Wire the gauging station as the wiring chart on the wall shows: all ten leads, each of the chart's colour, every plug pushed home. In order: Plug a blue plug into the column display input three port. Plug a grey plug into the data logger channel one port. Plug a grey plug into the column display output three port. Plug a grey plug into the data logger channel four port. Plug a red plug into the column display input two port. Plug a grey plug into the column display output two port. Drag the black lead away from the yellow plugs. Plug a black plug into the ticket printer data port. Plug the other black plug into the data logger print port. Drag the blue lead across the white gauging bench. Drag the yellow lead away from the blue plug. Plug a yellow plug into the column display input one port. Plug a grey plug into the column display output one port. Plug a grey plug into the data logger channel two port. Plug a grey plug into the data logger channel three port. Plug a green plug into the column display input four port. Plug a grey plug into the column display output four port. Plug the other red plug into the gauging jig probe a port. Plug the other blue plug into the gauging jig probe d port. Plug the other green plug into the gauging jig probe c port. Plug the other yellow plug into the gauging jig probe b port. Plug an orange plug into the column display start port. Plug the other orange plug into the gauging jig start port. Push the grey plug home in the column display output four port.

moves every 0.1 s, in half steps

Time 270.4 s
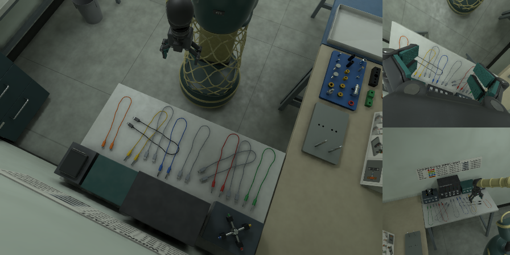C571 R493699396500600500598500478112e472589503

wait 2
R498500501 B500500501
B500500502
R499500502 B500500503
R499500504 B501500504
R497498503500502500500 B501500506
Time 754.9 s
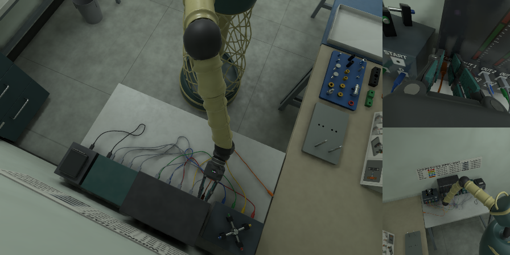C571 R518766267462534414408500540021e510642371

R500498500500500500487
hold
hold
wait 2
R501500498
R499500496
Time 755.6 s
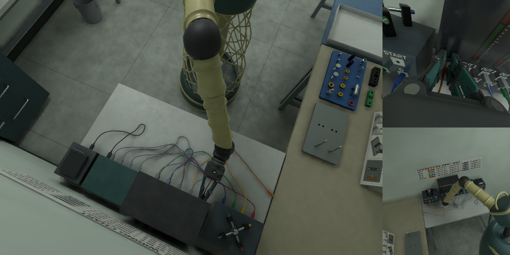C571 R518765267462534414408500540013e510642371

R497500495
R496500493
R497500491
R497500491498500501500
hold
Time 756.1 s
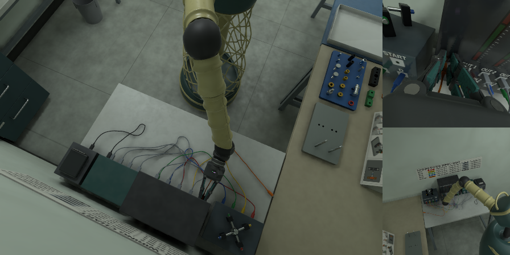C571 R518765267462534414409500540013e510643371

hold
R499500496
R499500498500500500500
R500500500e506498500
R501500502
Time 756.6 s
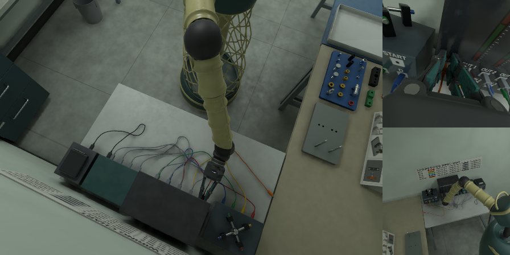C571 R518766267462534414409500540013e510642371

hold
hold
R501500502500500500514
R501500502500500500512
hold
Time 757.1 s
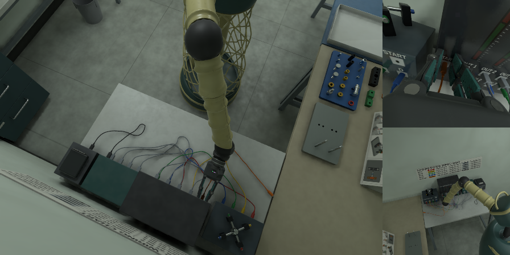C571 R518766267462533414409500540025e511643371

hold
R504494507
R509488517
R515482527
R520478537
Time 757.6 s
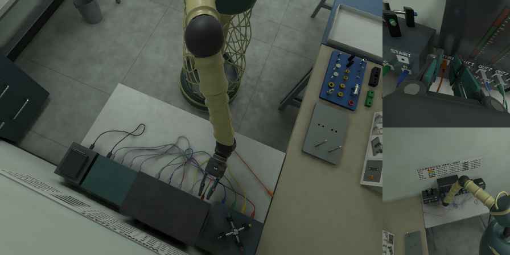C571 R520763271462534414408500540025e511639371

R517480532
R510488516
hold
hold
hold
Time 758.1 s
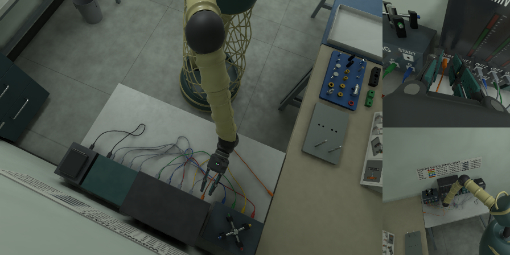C571 R521761274462534414408500540025e511636372

R523484520501494498500
R549468538502488499500e511454512
R564458545502484501500
R569460542502482501500
R573474527504478499500e483474507
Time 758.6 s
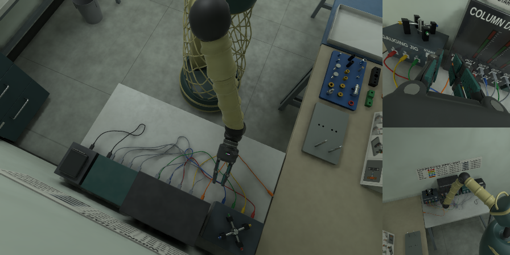C571 R536753284474535410404500528025e513626375

R574488510504474499500e477494501
R574500498502472499500
R578502490500470500500
R583504490502470501500
R580504491502470501500e493516496
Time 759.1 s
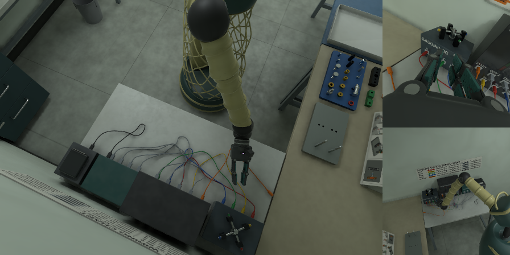C571 R557753283497538407400499503025e513626375

R576504490502470499500e475524492
R574506489502470499500
R577504488502468499500
R576508490502468501500
R566516489500470500500
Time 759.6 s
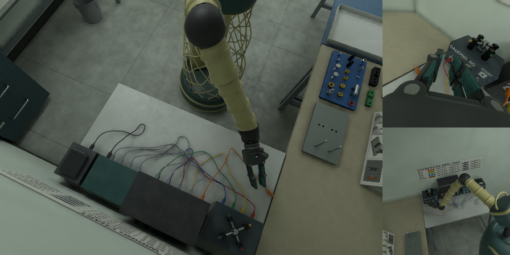C571 R577754280522539411403500476025e511631373

R554524489498470499500e472548487
R541528488499470498500e452562485
R536530486497472497500
R536528490497474497500e455566490
R536526490498474499500e452568492
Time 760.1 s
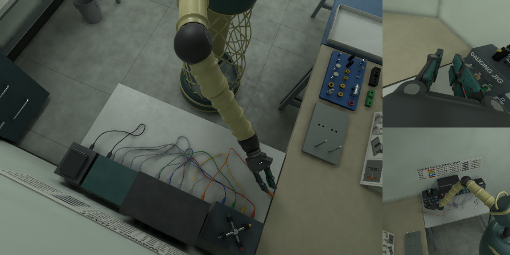C571 R588762277543537418412500453025e503646370

R530524490498476499500
R528522492498478499500e461564497
R528522492499480498500e454572499
R523522492499482498500
R517524493498484499500
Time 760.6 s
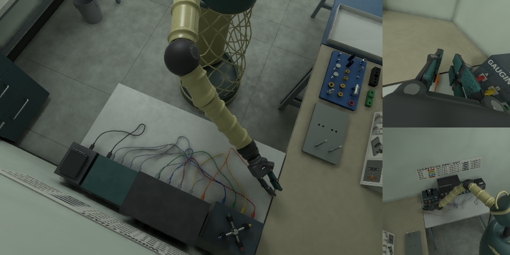C571 R596768275558536427421500438025e495662369

R516526496498486499500e467570505
R509528499
R501530498500496500500
R502528499
R501528502
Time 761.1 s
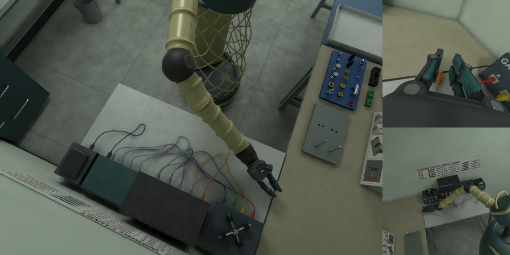C571 R598775274562536430425500434025e491674370

R499526502
R498520499
R499514502
hold
hold
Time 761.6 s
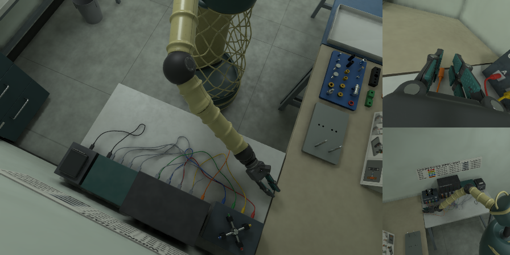C571 R598779274562536430425500434025e492678370

hold
R500508500
R501520498
R502526499
R502522501e494532505
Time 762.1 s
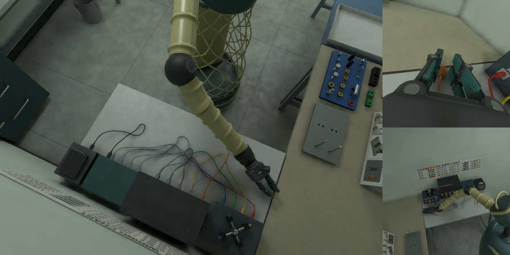C571 R598783274562536430425500434025e493681371

R501518502
R498514499e490528505
R500510500498500499500
R500510500
hold
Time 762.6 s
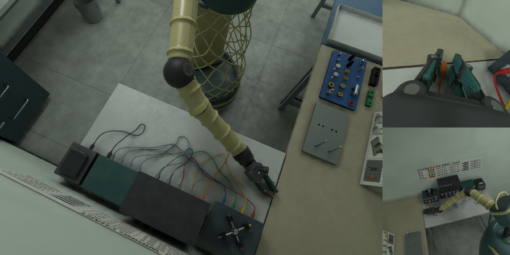C571 R598786274562535429425500434025e491688372

hold
hold
R502500501500500500482
hold
hold
hold
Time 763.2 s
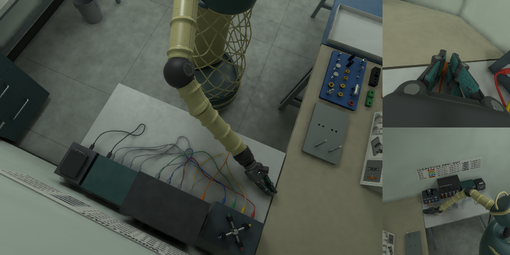C571 R598786274562535429425500434013e491688372

hold
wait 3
R500484500
R499470502
R497456503500502500500
R493452504500504500500
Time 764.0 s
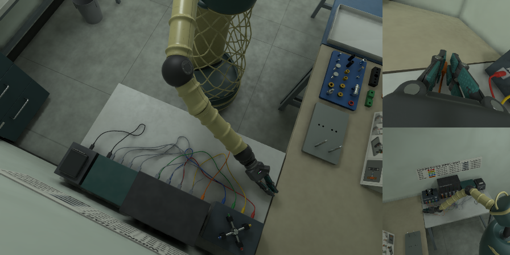C571 R598781274561535429424500435013e490683371

R485448508500514500500
R475448513500522500500
R466450517500528500500
R463450518500530500500
R464454516500532500500
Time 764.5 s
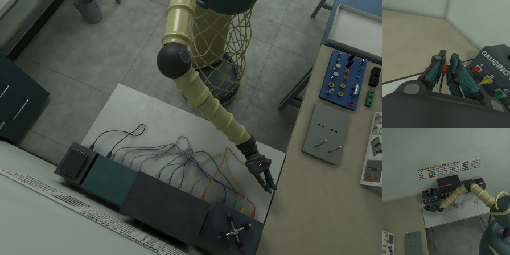C571 R590768278547534418413500450013e488666370

R462460514500532500500
R460472509499530502500e506462500
R456484506499530502500
R457492504500530500500
R457496504500530500500
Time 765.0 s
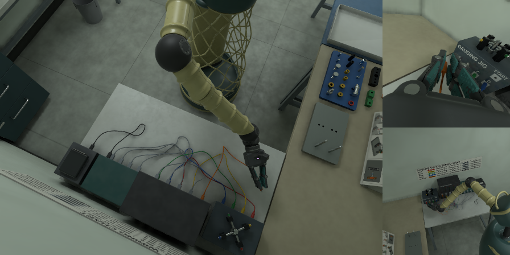C571 R579761280523535409403500476013e488658370

R456494501500530500500
R456494501500532500500e511494499
R456494501499532502500
R458494502499532502500
R458494502500530500500
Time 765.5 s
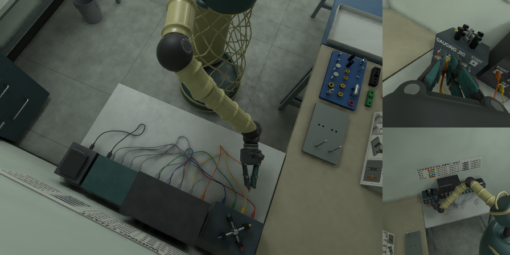C571 R567760280497535406400500503013e489657370

R458498500498528499500
R458504493498528499500
R460510488500526500500
R463514484500524500500
R465518483499522502500
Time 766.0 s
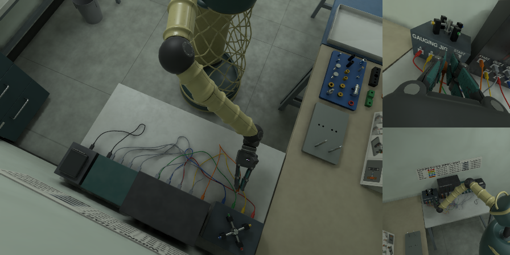C571 R555761278475535410404500527013e490660370

R470518482499520502500
R472516483500518500500
R476514482500516500500
R478508483500514500500
R482506484500510500500
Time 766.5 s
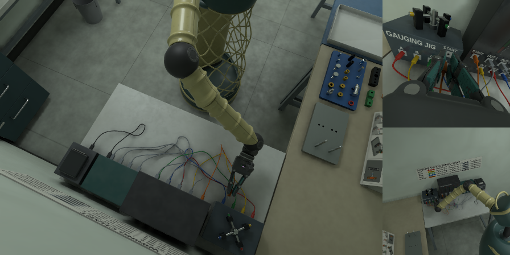C571 R548766273460534415409500542013e494666369

R484504483
R489502482
R491500483
R494498486
R497498489
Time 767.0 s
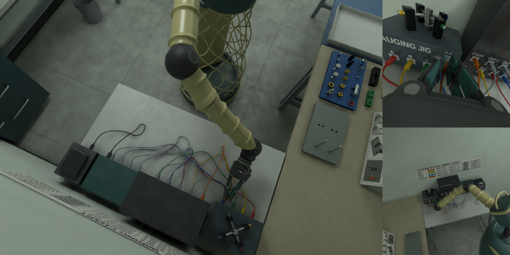C571 R545766268458534416410500544013e494668369

hold
hold
hold
R498498501
R498496501
